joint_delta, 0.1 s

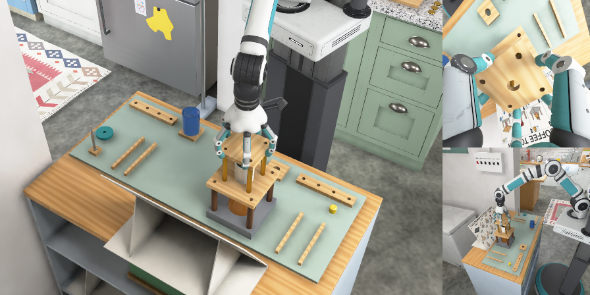R joints -31 38 83 0 58 18, 588 322 287, 1 0 -100, 97 24 1, 111, tips 0 -69 146, 61 -21 146, 34 50 147, -34 50 147, -59 -21 146. Torso joints 878. Base. Camera 1360 1018 1333, -50 -50 -71, -72 69 2

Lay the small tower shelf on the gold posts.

R500503499500499500485t500519500i475505498m503482499r497483499l526503497 B500500500
